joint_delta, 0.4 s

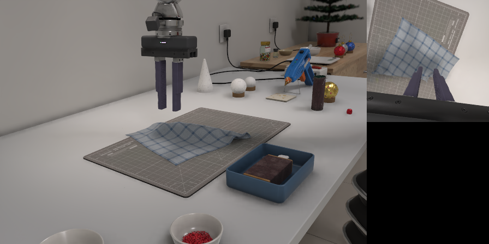R joints 13 50 65 4 62 -69, 729 -148 82, 5 4 -100, 81 -58 2, 30. Camera 770 669 314, -9 -94 -32, -99 11 -5

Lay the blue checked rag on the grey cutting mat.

R473506492514479683500
